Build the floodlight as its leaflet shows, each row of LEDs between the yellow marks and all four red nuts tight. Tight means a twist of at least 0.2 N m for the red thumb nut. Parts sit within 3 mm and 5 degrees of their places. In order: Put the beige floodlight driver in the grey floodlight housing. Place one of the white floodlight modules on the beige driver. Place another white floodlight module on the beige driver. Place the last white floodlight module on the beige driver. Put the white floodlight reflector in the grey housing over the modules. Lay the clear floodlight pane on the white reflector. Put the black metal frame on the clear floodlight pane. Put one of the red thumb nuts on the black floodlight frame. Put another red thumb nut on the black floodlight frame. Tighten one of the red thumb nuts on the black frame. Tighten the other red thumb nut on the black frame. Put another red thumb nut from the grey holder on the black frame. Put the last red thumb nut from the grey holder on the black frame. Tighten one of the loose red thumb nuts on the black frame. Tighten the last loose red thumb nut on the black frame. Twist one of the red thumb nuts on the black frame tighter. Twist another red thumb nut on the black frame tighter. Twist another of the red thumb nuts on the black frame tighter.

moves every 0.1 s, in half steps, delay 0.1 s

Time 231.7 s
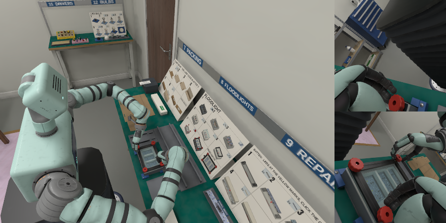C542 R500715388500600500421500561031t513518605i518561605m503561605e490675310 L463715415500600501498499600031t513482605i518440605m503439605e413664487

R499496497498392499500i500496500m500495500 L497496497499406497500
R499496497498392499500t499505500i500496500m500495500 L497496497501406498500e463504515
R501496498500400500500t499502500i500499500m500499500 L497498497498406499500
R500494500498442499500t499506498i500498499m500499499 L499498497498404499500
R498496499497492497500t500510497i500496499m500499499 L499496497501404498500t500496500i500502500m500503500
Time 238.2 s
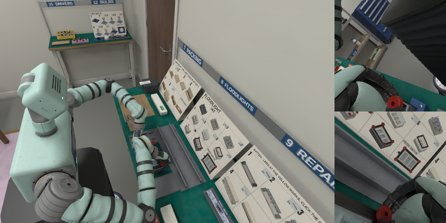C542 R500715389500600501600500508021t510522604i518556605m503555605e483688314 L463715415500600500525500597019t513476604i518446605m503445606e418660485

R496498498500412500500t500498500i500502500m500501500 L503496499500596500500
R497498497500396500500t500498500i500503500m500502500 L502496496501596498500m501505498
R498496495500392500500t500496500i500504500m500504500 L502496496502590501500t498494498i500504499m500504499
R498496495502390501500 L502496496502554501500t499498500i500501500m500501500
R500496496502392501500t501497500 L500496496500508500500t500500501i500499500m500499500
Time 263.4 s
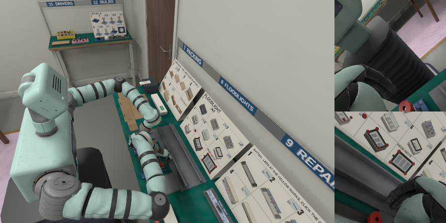C542 R500709389500600501600500503036t512515604i518564605m504564605e494664315 L463709415500600500587500550037t513486605i518437605m503436605e435648473

R498498499500456500500 L500486504499492497500
R498498499500416500500 L500476511499482497500e484482517
R497496497500400500500 L500480515497474497500
R497496497503396499500 L500488520497468497500
R498496499503394499500 L501492524497464497500
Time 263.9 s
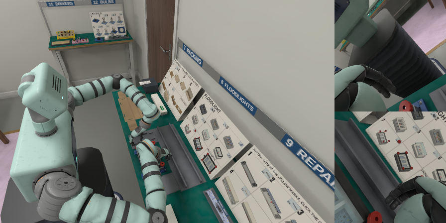C542 R500709389499600499579502561036t512515604i518564605m504564605e492667303 L464706418502600498578499563037t513486605i518437605m503436605e431645477

R500496500502394501500 L500492526495464496500
R500496500502396501500 L500492526496464494500
R500496500502396501500 L501492524496464494500
R500496500502396501500 L502490522497464497500
R499494502504402502500 L501490524497464497500
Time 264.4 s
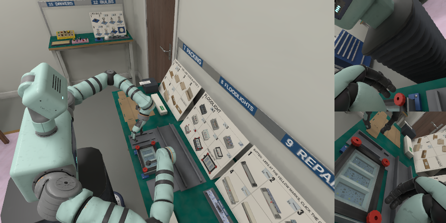C542 R500709389501600499481502598036t512515604i518564605m504564605e492663296 L465704426508600497548499588037t513486605i518437605m503436605e418645487

R497494501503430503500 L501492524496464494500
R496494498501460503500 L499492523496464494500
R495496496500474500500 L500490522497464497500e462488519
R495496496500480500500 L500492522497466497500e465488516
R499496497500488500500 L502492520496466494500e461492516
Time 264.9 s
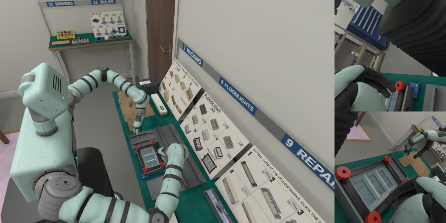C542 R500709389499600500442500581036t512515604i518564605m504564605e493664302 L466702433513599497515501599037t513486605i518437605m503436605e406642493

L502490520496464494500
L500490522497464497500
L500492522497464497500
L502492522496464494500
L502490522496466494500
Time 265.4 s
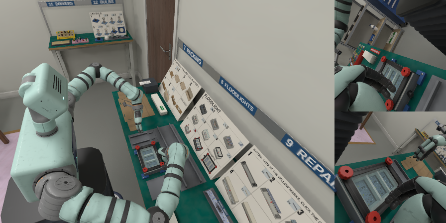C542 R500709389499600500440500580036t512515604i518564605m504564605e494664302 L467700439518598500480504598037t513486605i518437605m503436605e395639497

L502490522498466495500
L500492520498464495500
L500492520498464495500
L502490522497464497500
L502490520495464496500
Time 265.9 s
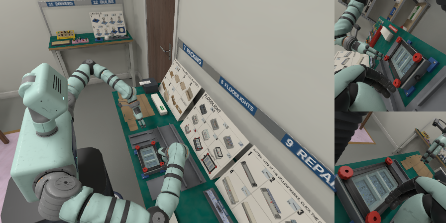C542 R500709389499600500440500580036t512515604i518564605m504564605e494664302 L468698446522597504448508585037t513486605i518437605m503436605e387635498

L500492520496464494500
L502492522498464495500
L502490520498464495500
L502490522497466492500
L501490524496468488500
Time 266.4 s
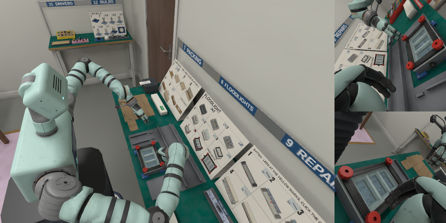C542 R500709389499600500440500580036t512515604i518564605m504564605e494664302 L469697453525596508423515562037t513486605i518437605m503436605e381633498

L499488523494470482500
L498486525493472475500
L497488527494474474500
L497488527494474474500
L498488525494474474500
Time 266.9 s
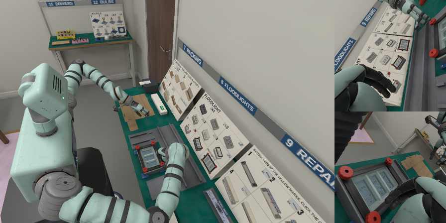C542 R500709389500600500440500580036t512515604i518564605m504564605e494664302 L470694460542590511415536538037t513486605i518437605m503436605e370638498

R499498497 L498490525494474474500
L500488526494474474500
L500488526494474474500
L498488525494474474500e484538498
L498488525494474474500e488538497
